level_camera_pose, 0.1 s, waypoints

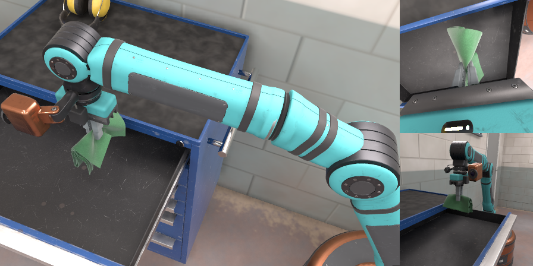R -187 651 511, 0 100 0, 94 0 -34, 7. Camera 1667, 6 78 63, 100 -7 0
R453663378500600500594500466007

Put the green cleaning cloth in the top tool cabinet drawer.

R452683374500600500594499467007
